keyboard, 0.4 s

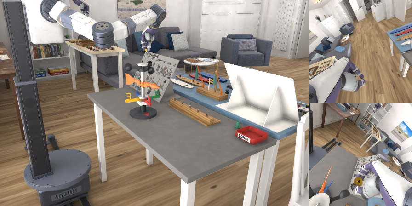R -42 234 1485, 0 100 0, -43 0 90, 21, tips 16 28 124, 24 65 126, 7 64 125, -10 43 56, -22 42 50. L -535 86 2115, 11 99 -9, -62 0 -78, 0, tips 15 -38 125, 16 -56 126, 6 -44 74, -10 -40 66, -22 -39 59. Base. Camera 598, 0 36 93, 100 0 0

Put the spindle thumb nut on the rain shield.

R> a10 r6 s50 k1 q25 j1 x15
